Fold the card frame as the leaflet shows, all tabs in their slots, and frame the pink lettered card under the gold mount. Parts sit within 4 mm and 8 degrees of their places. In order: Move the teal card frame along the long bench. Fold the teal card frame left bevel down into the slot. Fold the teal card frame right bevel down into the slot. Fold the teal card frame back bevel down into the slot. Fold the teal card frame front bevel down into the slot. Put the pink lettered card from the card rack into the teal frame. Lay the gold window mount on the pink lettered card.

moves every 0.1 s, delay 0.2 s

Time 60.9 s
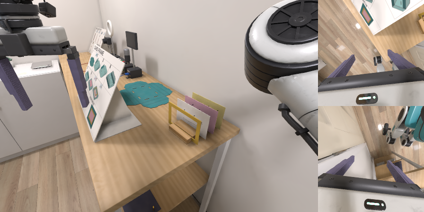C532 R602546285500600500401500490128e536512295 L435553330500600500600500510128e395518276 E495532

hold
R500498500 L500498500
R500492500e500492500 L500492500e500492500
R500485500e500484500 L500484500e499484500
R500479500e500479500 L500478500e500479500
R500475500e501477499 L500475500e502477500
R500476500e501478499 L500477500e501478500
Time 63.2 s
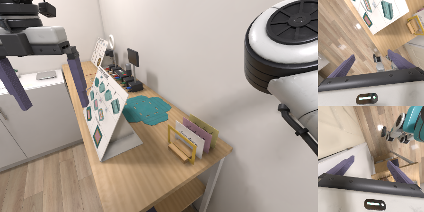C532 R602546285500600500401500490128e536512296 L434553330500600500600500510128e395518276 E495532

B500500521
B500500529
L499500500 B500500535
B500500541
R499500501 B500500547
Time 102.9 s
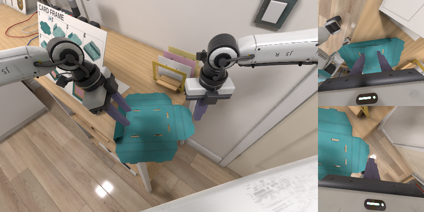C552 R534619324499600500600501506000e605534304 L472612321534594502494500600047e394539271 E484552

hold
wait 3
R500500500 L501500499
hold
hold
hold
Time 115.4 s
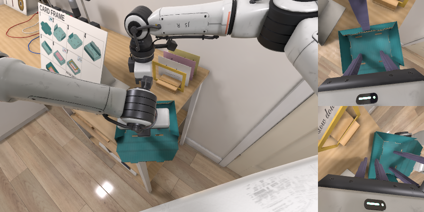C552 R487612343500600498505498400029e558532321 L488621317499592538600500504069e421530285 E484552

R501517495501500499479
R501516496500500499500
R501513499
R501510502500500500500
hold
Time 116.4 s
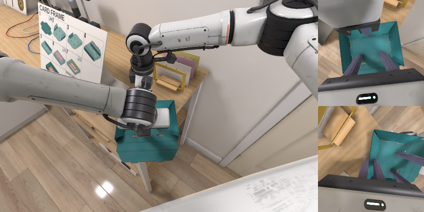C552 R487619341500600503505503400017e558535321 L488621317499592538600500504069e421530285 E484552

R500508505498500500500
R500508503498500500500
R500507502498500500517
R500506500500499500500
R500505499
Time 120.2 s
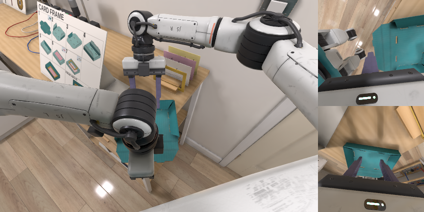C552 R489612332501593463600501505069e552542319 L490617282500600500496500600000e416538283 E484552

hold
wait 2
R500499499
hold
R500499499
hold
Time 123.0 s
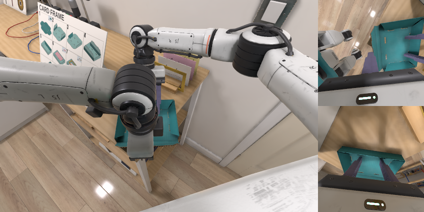C552 R489621332501593464600500505069e551547320 L490610291499600505496495600000e416534284 E484552

L499501517
L499503516
L499507514500500499500
L498510512498500500500
L498514511498500500500
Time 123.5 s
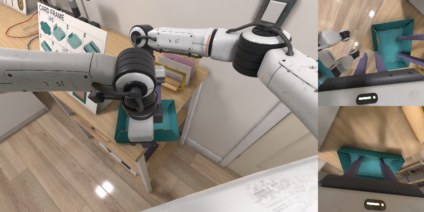C552 R488621332501593464600500505069e551547320 L490609299499600506496494600028e416533284 E484552

L498518511497500500500
L498520509496500500500
L498519507496500500500
L498517505496500500500
L498516505497500500480
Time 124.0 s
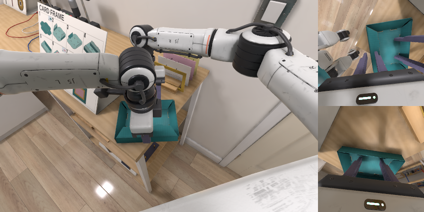C552 R488621332501593464600500505069e551547320 L489613304500600503496497600029e417536284 E484552

L499515504
L499512501498500500500
L500508498
hold
L500505498498500500500
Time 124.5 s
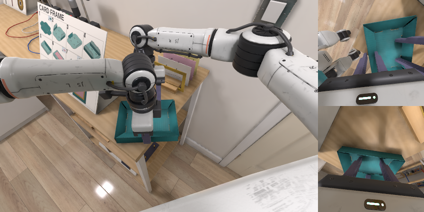C552 R488621332501593464600500505069e551547319 L489618306500600499496501600024e418540285 E484552

L500505496
L500505494
L499506495
L500506494499500500500
L500506494500500500500
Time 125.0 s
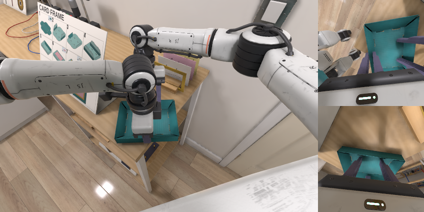C552 R489621332501593464600500505069e551547319 L489618304500600499496501600014e418540284 E484552

L500506496500500500500
L500506498500500500516
L499505499
L499504500497500500500
hold
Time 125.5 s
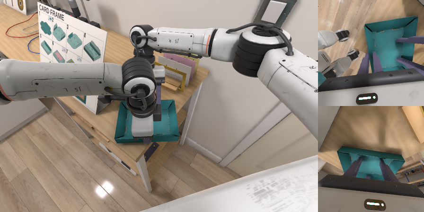C552 R489621332501593464600500505069e551547319 L489618304500600503496497600014e417539284 E484552

L499502501
hold
hold
hold
L500501501
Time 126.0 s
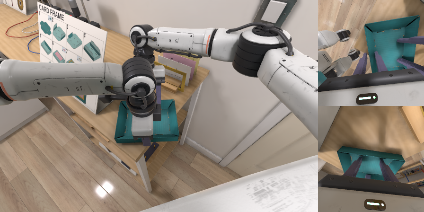C552 R488621332501593464600500505069e551547319 L489619304500600501496499600030e418540284 E484552

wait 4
L499502502
hold
L499501502
hold
hold
R500511497 L500497501500500500510
R500508497499500500460 L500492500
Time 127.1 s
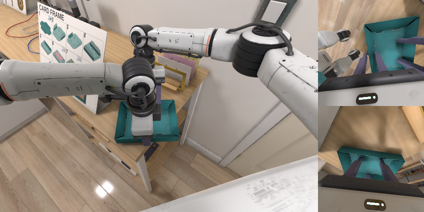C552 R488621332501593464600500505069e551547319 L489619304500600501496499600030e418540284 E484552

R500498497499500500460 L499485500500501500500
R501486497499500500460 L496479500500503500500
R501470499500499501500 L488474499500509501500
R504461500501497501500 L478471498502517502500
R511461501501490505500 L466470496503525503500
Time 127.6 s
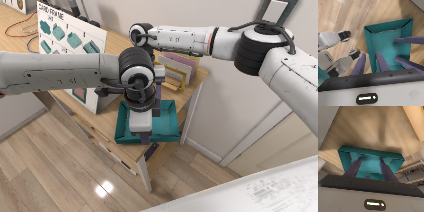C552 R489616330501593463600501505069e553543319 L488611304499600501500499600040e415534283 E484552

R519464502502481510463 L457470494503531505500
R531469501504472516500 L454469494503534505500
R541474499507465522500e564492492 L454469494504535505500e461482471
R548481498510463527500 L453469493504535505500e461484466
R550486496512466530500 L453469493503535506500e462489463
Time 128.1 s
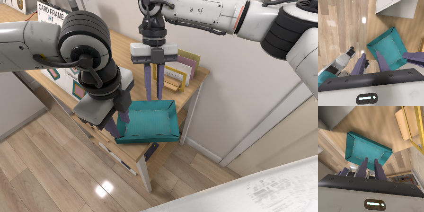C552 R498598331496595468593515533024e566537319 L469596302496600508546495589040e400526274 E484552

R547491496516474531500e586521455 L454470494503534505500e465493460
R544494497519481531500e581525440 L456471495503532505500
R541496500522488530500e572515428 L459473495503530505500
R537497502523494529500 L462475495503529505500
R535496506524499525500 L469480495502523504500
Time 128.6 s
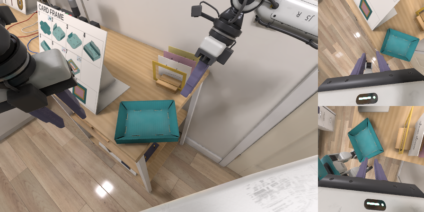C552 R523591330458589485544535583024e612543298 L443579299497598519591495542040e379521253 E484552

R534493512523503522500 L478487497502516503500
R531494518521505519500 L487493500501509502500
R527497522519505516500 L495498501500504501500
R519500526516505515500
R511501532514505515500
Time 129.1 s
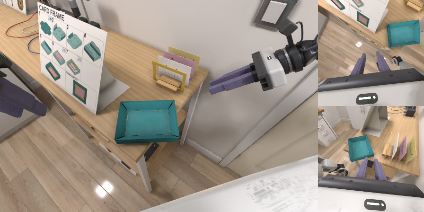C552 R543589336421558522533509594024e634532258 L428569297500597525600499504040e371523238 E484552

R504505539512505514500
R499510544511506514500
R496514547509508512500
R496517547508510510500
R496516539506509507500
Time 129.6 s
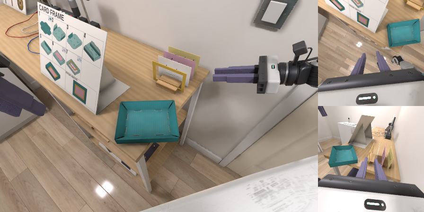C552 R547591354413530539540498591024e633538265 L428569297500597525600500503040e371523238 E484552

R498513527504507504500
R499507515503505502500
hold
hold
hold
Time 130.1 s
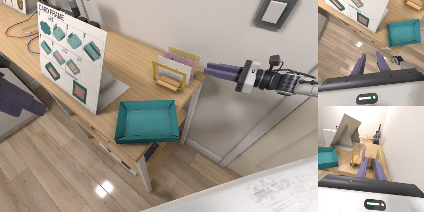C552 R546599373417515553553494585024e627548277 L428569297499597525600500504040e371523238 E484552

R500500500
L500500499
L500499499
hold
hold
R499500500
